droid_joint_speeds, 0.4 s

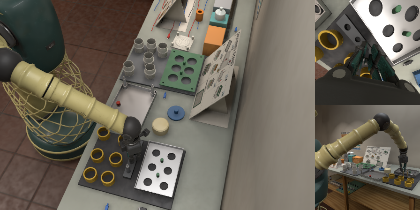R joints 125 18 25 76 -37 -58 -33, 902 -233 89, 0 0 -100, 82 -58 0, 15. Torso joints 605. Camera 1346 -692 1354, -33 48 -82, 83 56 -1

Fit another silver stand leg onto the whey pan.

[0.31, -0.02, -0.08, 0.37, 0.07, 0.07, 0.47, 1.00, -0.003]
